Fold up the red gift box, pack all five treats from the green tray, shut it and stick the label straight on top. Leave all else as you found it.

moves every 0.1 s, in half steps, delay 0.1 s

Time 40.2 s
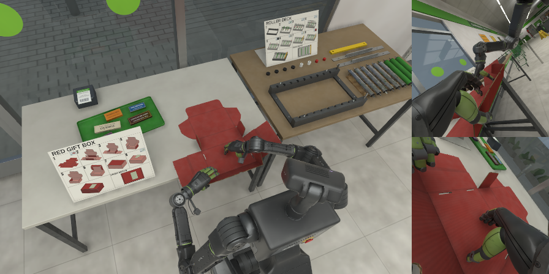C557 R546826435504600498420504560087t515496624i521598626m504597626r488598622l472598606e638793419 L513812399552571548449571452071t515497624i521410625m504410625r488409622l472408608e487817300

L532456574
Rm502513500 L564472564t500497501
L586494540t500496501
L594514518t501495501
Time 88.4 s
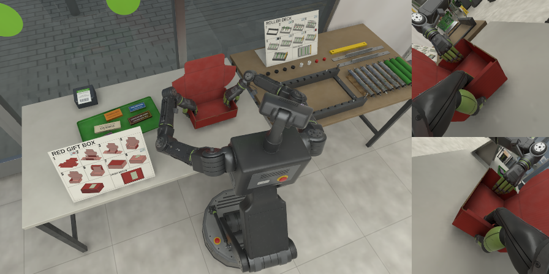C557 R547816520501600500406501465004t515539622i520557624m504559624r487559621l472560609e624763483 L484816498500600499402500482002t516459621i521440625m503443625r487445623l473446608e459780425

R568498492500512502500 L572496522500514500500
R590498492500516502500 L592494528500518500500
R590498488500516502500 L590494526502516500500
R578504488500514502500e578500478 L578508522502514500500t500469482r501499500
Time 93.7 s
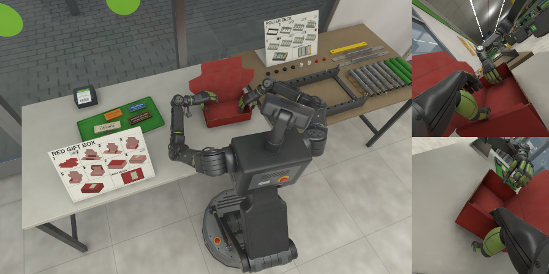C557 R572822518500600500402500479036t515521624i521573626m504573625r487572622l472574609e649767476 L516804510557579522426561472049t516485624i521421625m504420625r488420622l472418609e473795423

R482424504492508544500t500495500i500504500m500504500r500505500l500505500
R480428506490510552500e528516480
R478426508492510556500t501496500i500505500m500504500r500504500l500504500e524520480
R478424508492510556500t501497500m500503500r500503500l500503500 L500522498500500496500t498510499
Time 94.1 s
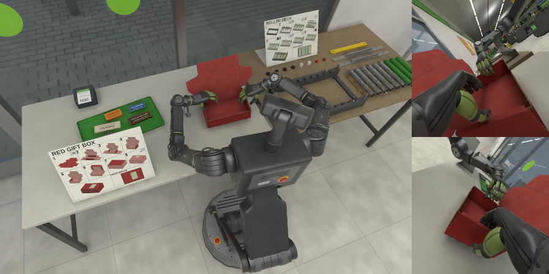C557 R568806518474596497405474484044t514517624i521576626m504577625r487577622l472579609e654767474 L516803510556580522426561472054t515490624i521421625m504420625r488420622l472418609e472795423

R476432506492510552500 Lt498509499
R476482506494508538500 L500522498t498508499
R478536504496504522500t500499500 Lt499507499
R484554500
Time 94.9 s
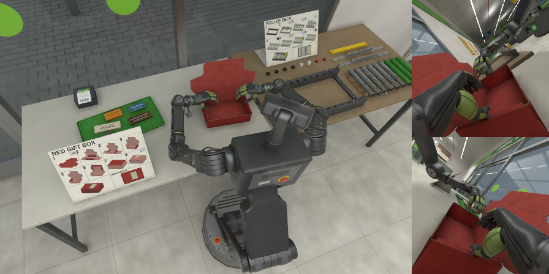C557 R561803520438578495422438493048t515517624i521580626m504579625r487580622l472582609e653780468 L516804510557579522426561472046t515482624i521421625m504420625r488420622l472418609e473795423

R502518500t499492501 Lt499515500
R502516502t499488501
R502510500t499486501e504498500
R494486498t499483500e506488504 Lt500515499
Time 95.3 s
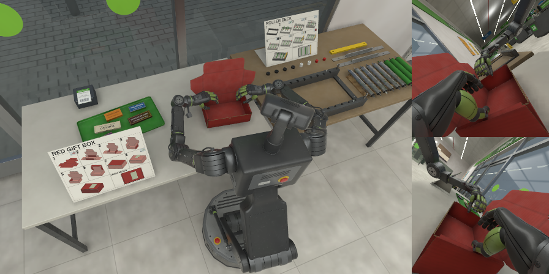C557 R561805520438578495422438493041t516523624i521580626m504579625r487580622l472582609e653781468 L516804510557579522426561472047t514483624i521421625m504420625r488420622l472418609e473795423

R490456496t499482500 L496512498
R500426484t499486499 L500492500t500516499
R510414472t500494500 L502464496t500516499
R510442476t500503500 L500426472
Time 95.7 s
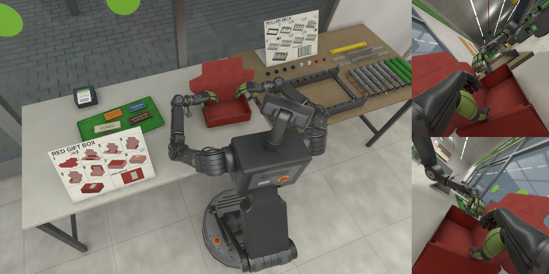C557 R560796519438579495422438493058t514507624i521580626m504579625r487580622l472582609e655777469 L516803510557579522426561471052t515488624i521421625m504420625r488420622l472418609e473795423

Rt501508500 L494400444t500495501
L474410418t500490502
Rt500505500 L456430402t500490501
R498498498 L450438392t500494500
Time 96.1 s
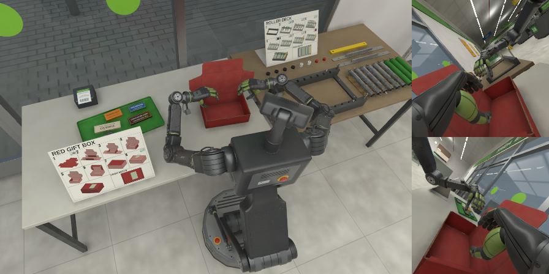C557 R562789516438578495422438493053t515511624i521580626m504580625r487580622l472582609e659774468 L514786500557579522426561471057t515492624i521421625m504420625r488420622l472418609e466794418

L452436390t500497500
L454430392e446474424
L458426392
L458428394
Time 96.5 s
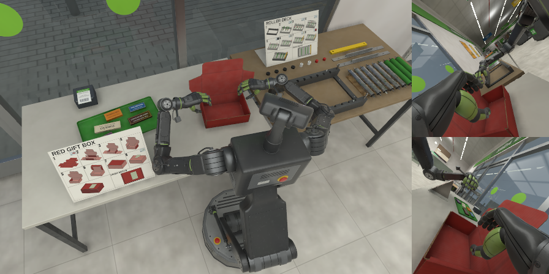C557 R562789516438578495422438493051t515514624i521580626m504580625r487580622l472582609e659774468 L504772478557579523427562471051t515486624i521421625m504420625r488420622l472418609e454791401

L462440402
L478464438
L492486476
hold
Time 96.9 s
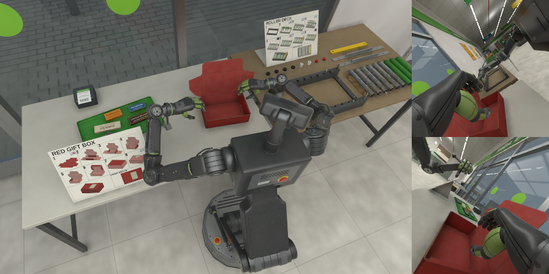C557 R561789516438578495422438493051t515514624i521580626m504580625r487580622l472582609e659774468 L496760459557579523427562472050t515486624i521421625m504420625r488420622l472418609e448785387

hold
hold
hold
L502498496
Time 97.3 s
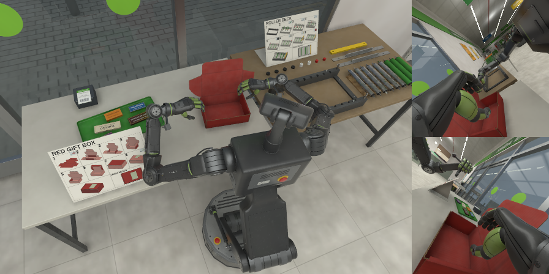C557 R561789516438578495422438493051t515514624i521580626m504580625r487580622l472582609e659774468 L496760459558579522427562472050t515486624i521421625m504420625r488420622l472418609e448785387

R504498498
R504498498 L502498498
hold
hold
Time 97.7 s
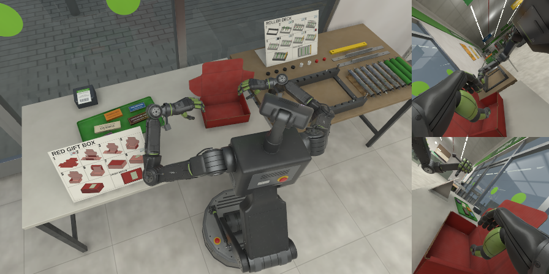C557 R562789516438578495422438493051t515514624i521580626m504580625r487580622l472582609e659774468 L496760458558579522427562472050t515486624i521421625m504420625r488420622l472418609e448785387

L502498498
Re494512498
Re484532492
R500498498e474544490
Re470546488
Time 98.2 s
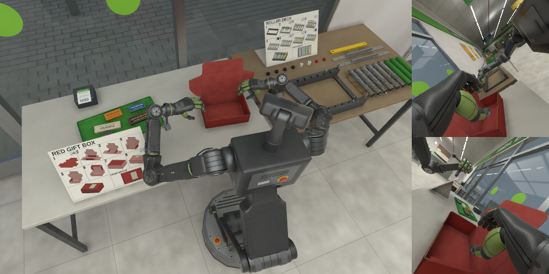C557 R562789516438578495422438493051t515514624i521580626m504580625r487580622l472582609e658777467 L496760458558579522427562472050t515486624i521421625m504420625r488420622l472418609e448785387

Re466544488
Re464542488
Re460542488
Re454542488
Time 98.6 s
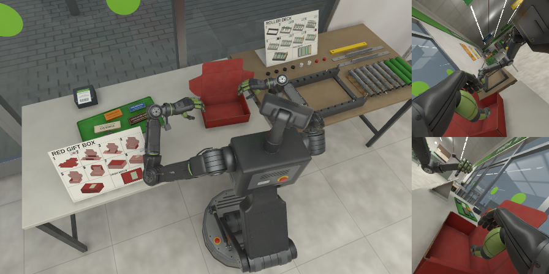C557 R562789516438578495422438493051t515514624i521580626m504580625r487580622l472582609e651787465 L496760458558579522427562472050t515486624i521421625m504420625r488420622l472418609e448785387

Re450538488
Re456530490
hold
hold
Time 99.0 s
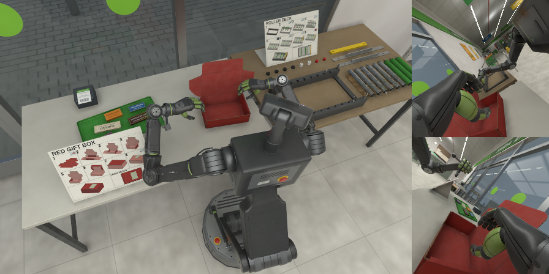C557 R562789516438578495422438493051t515514624i521580626m504580625r487580622l472582609e640795462 L496760458558579522427562472050t515486624i521421625m504420625r488420622l472418609e448785387

hold
R552496486498514494500
R602496472496526486500t500498500i500502500m500503500r500503500l500503500
R626496466494532482500
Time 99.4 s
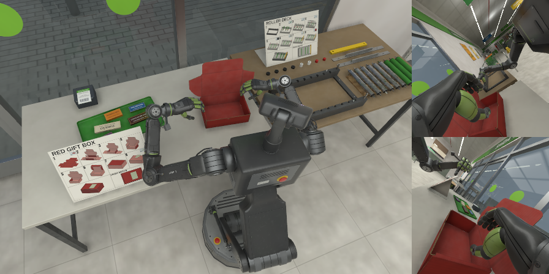C557 R572789514442582500418442502052t515514624i521580626m504580625r487581622l472583609e650796457 L496760459558578522427562472050t515486624i521421625m504420625r488420622l472418609e448785387

R620498470494532482500t500498500
R612496474494532482500
R610494474494532482500t500497500i500503500m501503500r500503500l500502500
R614494472494530482500e578472428
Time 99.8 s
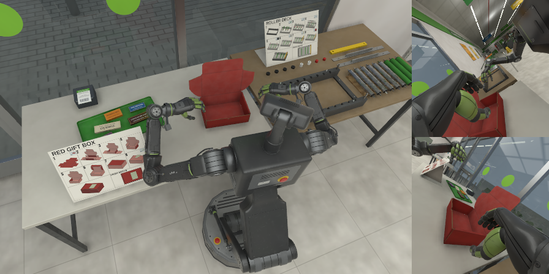C557 R594789509453588508415452522055t515512624i521582626m504582625r487583622l472585609e666794446 L496760458558579522427562472050t515486624i521421625m504420625r488420622l472418609e448785387

R618498466494530482500m500502500
R618498460492534484500
R616494456492536484500t500497500i500503500m500502500r500502500l500502500
R614494458492536484500e528494418
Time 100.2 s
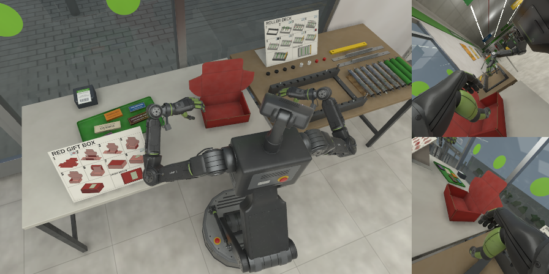C557 R620789501466593514418464545060t515509624i521584626m504585625r487586622l472587609e682787429 L496760458558579522427562472050t515486624i521421625m504420625r488420622l472418609e448785387

R612496460492538486500m500502500
R610502456492542486500
R610506450492546488500t500497500i500502500m500503500r500503500l500502499
R606506442492548490500
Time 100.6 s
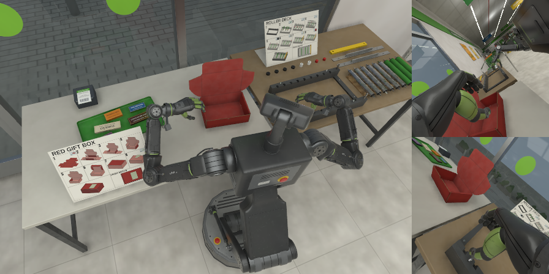C557 R644788492480597517432474569065t515507624i521587626m504587625r487587622l472589609e685788411 L496760458558579522427562472050t515486624i521421625m504420625r488420622l472418609e448785387

R600504436492550494500
R596506438492552494500l501499501
R596508438490554496500t500498500i500502500m500502500r501502500l501500500
R592508432492554498500
